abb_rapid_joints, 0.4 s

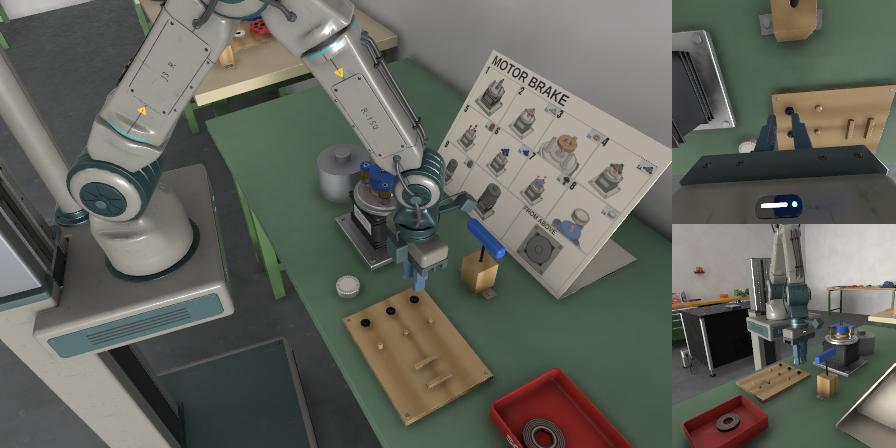R joints 19 36 -5 115 7 29 -38, 481 -177 68, 0 1 -100, 17 -99 -1, 21. Torso joints 544. Base. Camera 247 -672 737, 15 70 -70, 95 -29 -8
MoveAbsJ [18.8,36.2,-5.2,114.9,6.7,29.3,-38.4], vmax, fine, tool0;
g_MoveTo 21.2;
Set_torso [544.4];
Set_base [0.0,0.0,0.0];

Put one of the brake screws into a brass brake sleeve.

MoveAbsJ [20.8,40.6,-4.4,114.1,7.2,25.8,-39.7], vmax, fine, tool0;
